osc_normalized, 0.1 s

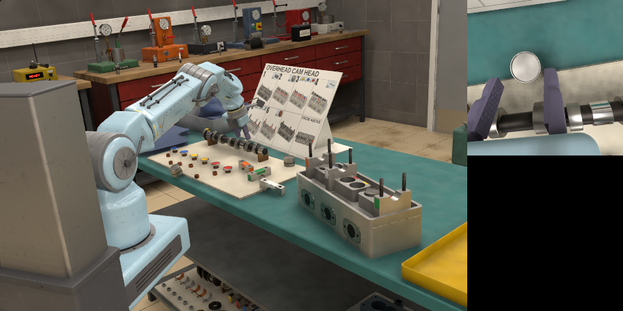R 829 -4 55, 28 -16 -95, -50 -86 0, 47. Base. Camera -688 -627 535, 87 39 -32, 38 -92 -9

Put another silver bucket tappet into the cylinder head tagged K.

[0.005, -0.001, -0.012, 0.000, 0.000, 0.000, -0.31, 0.000, 0.000, 0.000]
